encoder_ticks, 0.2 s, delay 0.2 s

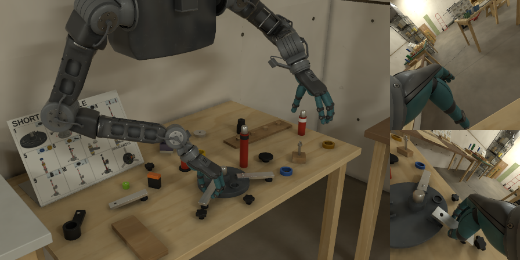R joints -23 24 -49 111 -20 -44 34, 217 -8 40, -3 6 -100, 87 49 1, 23, tips 15 26 125, 22 64 126, 4 64 125, -13 63 122. L joints -17 59 -10 143 22 -73 50, 376 264 281, 0 0 -100, -100 0 0, 96, tips 15 12 123, 21 -106 124, 4 -106 125, -13 -107 122. Torso joints 448. Base. Camera 1102 -769 805, -71 56 -42, 63 78 -2
1790,2321,1487,3313,1822,1546,2438,23,15,26,125,22,64,126,4,64,125,-13,63,122,1855,2715,1938,3673,2299,1214,2616,96,15,12,123,21,-106,124,4,-106,125,-13,-107,122,448,0,0,2048

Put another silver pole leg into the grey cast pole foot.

1790,2316,1487,3304,1815,1549,2439,8,14,49,119,21,51,122,4,60,123,-12,60,120,1857,2714,1936,3673,2298,1214,2616,96,15,12,123,21,-106,124,4,-106,125,-13,-107,122,448,0,0,2048
